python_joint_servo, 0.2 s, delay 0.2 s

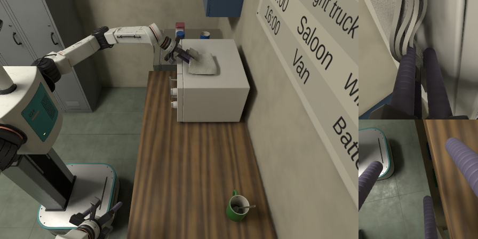R joints 127 102 58 114 95 93 39, 463 -388 978, 14 65 -74, 78 39 49, 99. L joints 92 58 107 95 -98 -79 -27, 801 347 1152, 79 2 -61, -61 -2 -79, 16. Torso joints 703. Camera 725 -676 1842, 1 66 -75, 100 -1 0
right.servo_j([2.214, 1.772, 1.009, 1.989, 1.662, 1.627, 0.682])
right.gripper.move(0.099)
left.servo_j([1.600, 1.014, 1.873, 1.653, -1.702, -1.385, -0.471])
left.gripper.move(0.016)
torso.move(0.703)

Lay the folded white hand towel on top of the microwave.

left.servo_j([1.607, 1.006, 1.872, 1.640, -1.695, -1.390, -0.477])
left.gripper.move(0.041)
